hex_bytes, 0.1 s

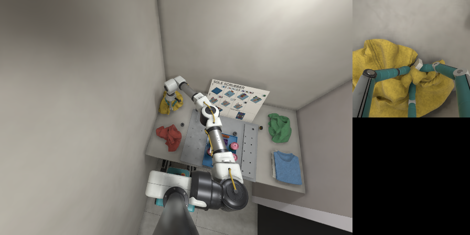R -43 1085 582, 0 100 0, -91 0 -42, 24, tips 0 -8 200, 17 13 198, -21 14 200. Base. Camera 1901, 0 92 40, 100 0 0

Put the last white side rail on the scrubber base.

8067F47B7800800800F288008008008057F0813800800800800800800
